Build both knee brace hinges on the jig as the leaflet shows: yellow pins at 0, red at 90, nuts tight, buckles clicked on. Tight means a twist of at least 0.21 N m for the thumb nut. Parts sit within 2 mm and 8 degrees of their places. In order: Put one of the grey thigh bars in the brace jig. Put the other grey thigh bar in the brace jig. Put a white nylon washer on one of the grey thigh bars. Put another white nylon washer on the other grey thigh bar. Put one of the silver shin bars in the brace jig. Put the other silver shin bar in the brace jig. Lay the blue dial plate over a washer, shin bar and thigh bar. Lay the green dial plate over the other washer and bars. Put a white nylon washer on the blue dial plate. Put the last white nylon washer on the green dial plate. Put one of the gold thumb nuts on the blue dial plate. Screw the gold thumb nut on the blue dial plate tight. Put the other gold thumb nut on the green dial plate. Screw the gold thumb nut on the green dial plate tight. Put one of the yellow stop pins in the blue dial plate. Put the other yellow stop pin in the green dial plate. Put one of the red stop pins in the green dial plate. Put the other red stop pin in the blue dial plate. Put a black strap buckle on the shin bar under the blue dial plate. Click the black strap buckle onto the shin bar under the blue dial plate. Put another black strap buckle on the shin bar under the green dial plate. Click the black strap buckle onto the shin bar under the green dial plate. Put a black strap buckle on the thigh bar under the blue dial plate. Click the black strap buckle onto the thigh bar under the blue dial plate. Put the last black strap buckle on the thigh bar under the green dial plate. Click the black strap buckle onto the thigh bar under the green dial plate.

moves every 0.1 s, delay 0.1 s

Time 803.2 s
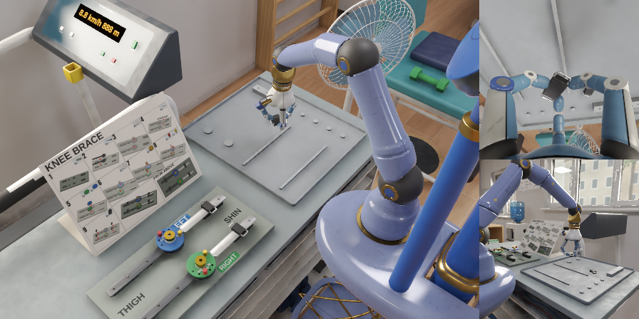C546 R533761543499600500485500599031t500476632i520511631m480511632e569657484

hold
hold
hold
B500503500
Ri499496499m503496498 B500513500
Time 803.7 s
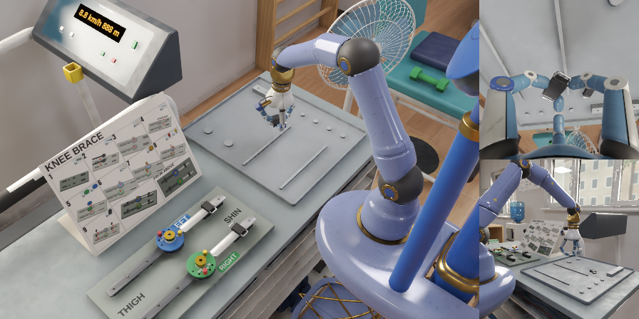C546 R533761543499600500482500598031t500476632i520511631m480511632e569657483

B501526500
B501535500
B501539500
B501538500
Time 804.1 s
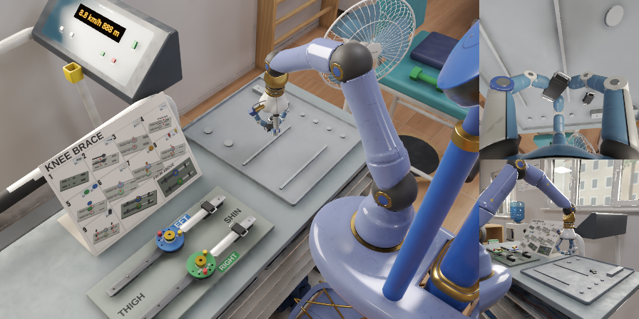C546 R526761535499600500482500598031t500476632i520511632m480511632e562657476

B501530501
B500518501
hold
hold
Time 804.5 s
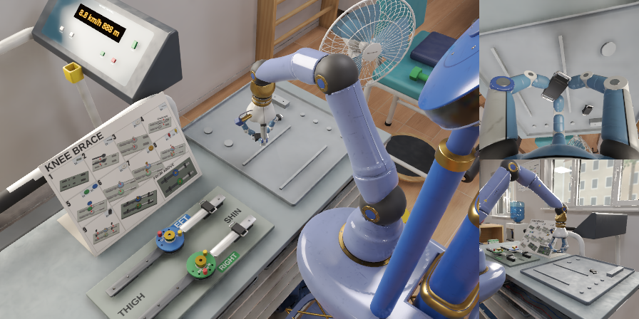C546 R517761525500600500482500598031t500476632i520511632m480511632e554657466

hold
hold
hold
hold
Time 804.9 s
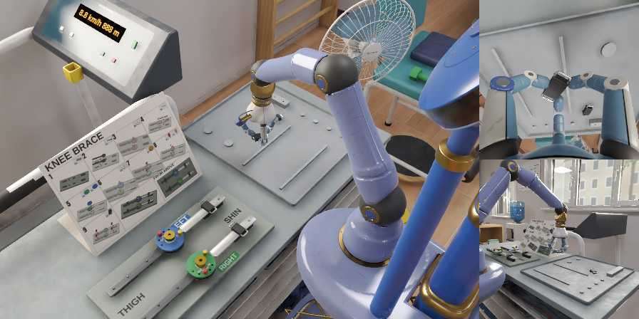C546 R517761525499600500482500598031t500476632i520511632m480511632e554657466

R497500495500497500500
R493499489500494500500
R489499482500490500500
R485500477500486500500
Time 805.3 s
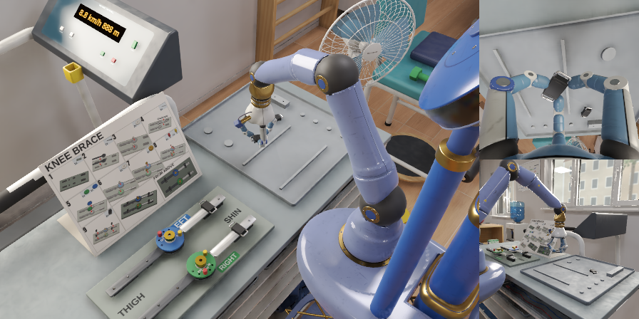C546 R516761523499600500478500598031t500476632i520511632m480511632e554656465

R483499473500484500500
R481498471500483500500
R481497472500483500500
R482498472500483500500
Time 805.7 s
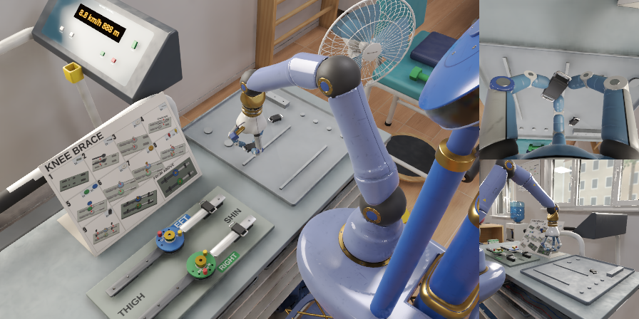C546 R509760512499600500456499590031t500476632i520511632m480511632e553654460

R482498471500482500500
R483497471499482500500
R482498471499483500500
R481498471500483500500
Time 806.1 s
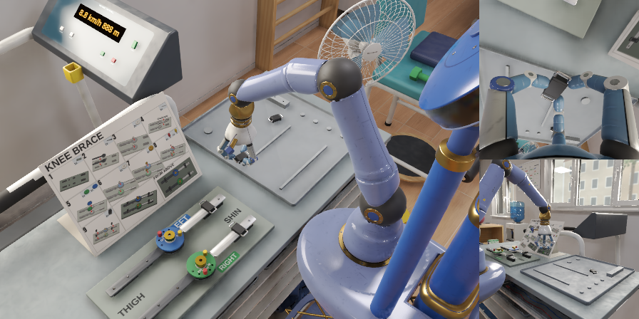C546 R501759500499600500434499575031t500476632i520511632m480511632e553652455

R481498470500483500500
R482498470500483500500
R482498472499483500500
R482498472499483500500
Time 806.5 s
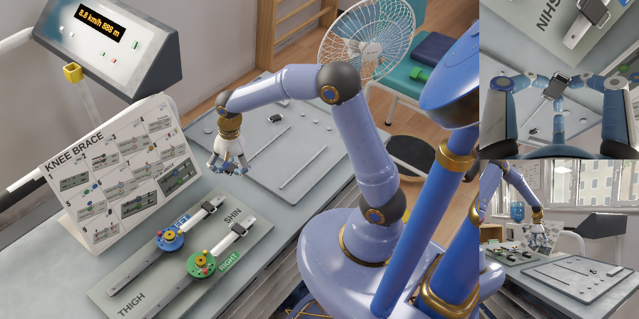C546 R493759487500600500417499555030t500476632i520511632m480511632e551652452

R480499473500483500500
R479499472500483500500
R477500471500483500500
R476501470500483500500
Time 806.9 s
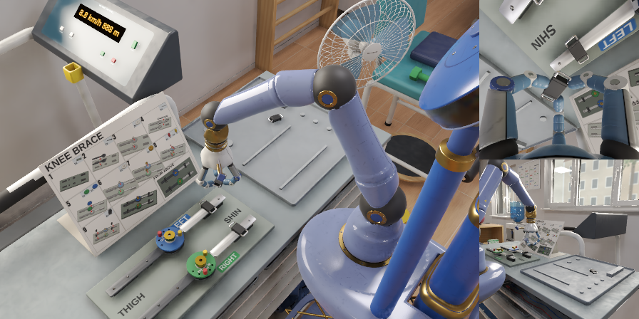C546 R484758474500600500405500531030t500476632i520511632m480511632e548653449

R474501469500482501500
R475500469500482501500
R475499469499483500500
R475500468499483500500
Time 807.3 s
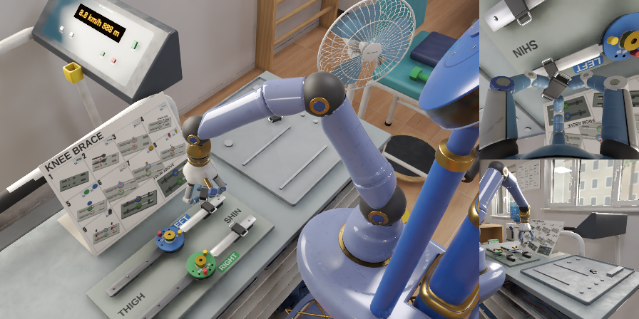C546 R472758461500600500400500505030t500476632i520511632m480511632e542656447

R475500469500483500500
R476500470500483501500
R476500470500482501500
R476500469500482501500
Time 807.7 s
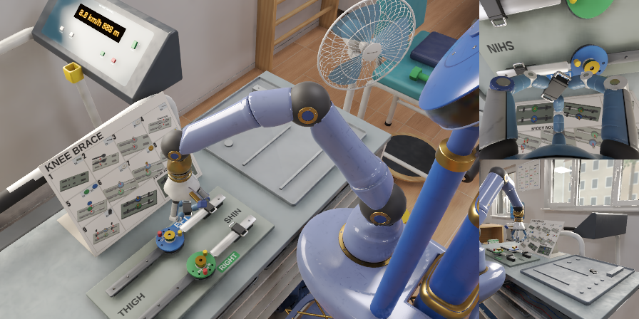C546 R461758448500600500402500479030t500476632i520511632m480511632e535661444

R476500469500483500500
R477500469500484500500
R477501471500484501500
R478501472499485501500
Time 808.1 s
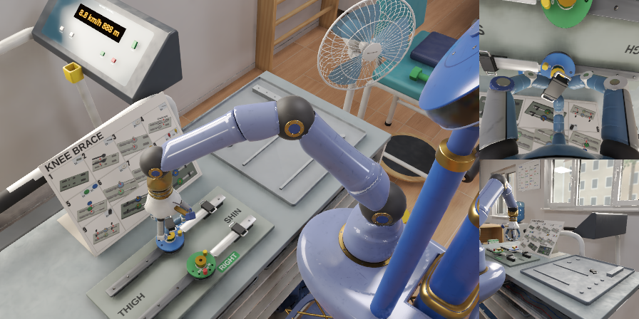C546 R451758434501600500411501455030t500476632i520511632m480511632e527667440

R479502475500488501500
R480504477500490500500
R481505480500492500500
R481505482500493501500
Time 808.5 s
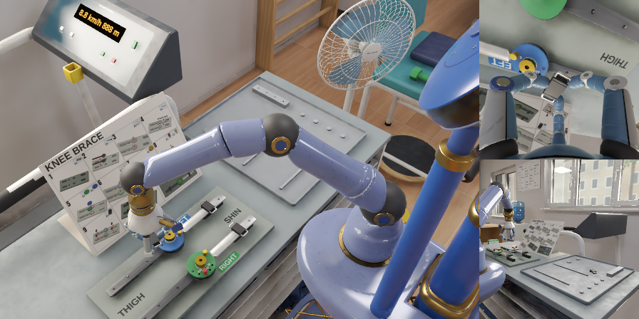C546 R441759422501600500421500438030t500476632i520511632m480511632e519676435

R481505481500492501500
R481505481500492501500
R481505483500493501500
R482504485500494500500
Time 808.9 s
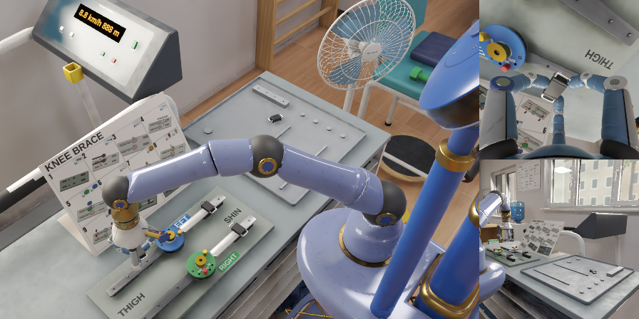C546 R433761414500600500429500429030t500476632i520511632m480511632e512687429

R486504488500495500500
R491503491500497501500
R496501496
hold
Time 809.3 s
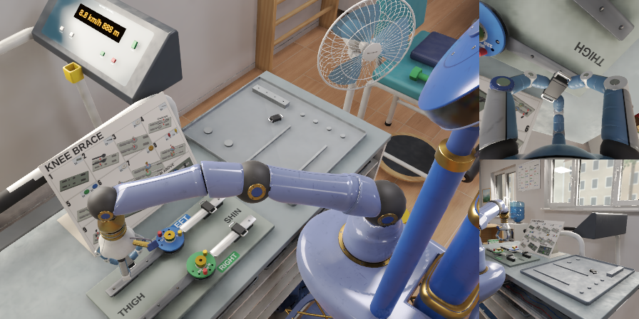C546 R427763409500600500435500424030t500476632i520511632m480511632e507700423

R500500500
hold
hold
R500501500
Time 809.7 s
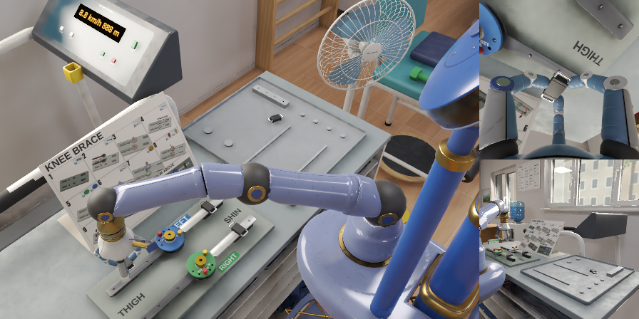C546 R426763408500600500435500424030t500476632i520511632m480511632e507700423

R500503499
R500504499
R500505499
R500505499
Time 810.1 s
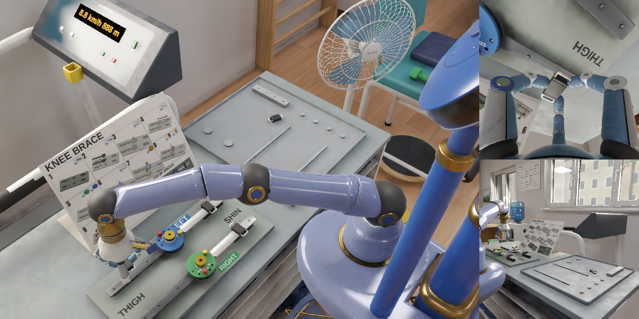C546 R426765408500600500435500424030t500476632i520511632m480511632e507701423

R500505499t500505497i499497500
R499505499
R499505499
R500505499
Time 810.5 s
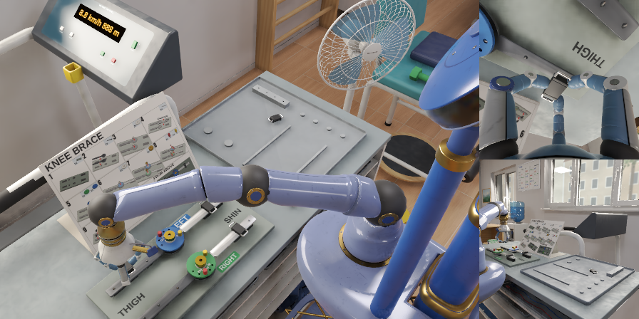C546 R426767407500600500435500424030t500476632i520511632m480511632e507702423

R500505499
R500505499500499500500
R500505499
R500505499
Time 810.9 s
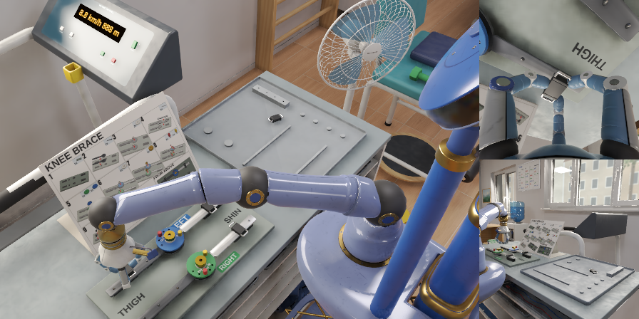C546 R426770407500600500435500424030t500476632i520511632m480511632e506703422

R500505499
R500506500
R500506500
R500506500
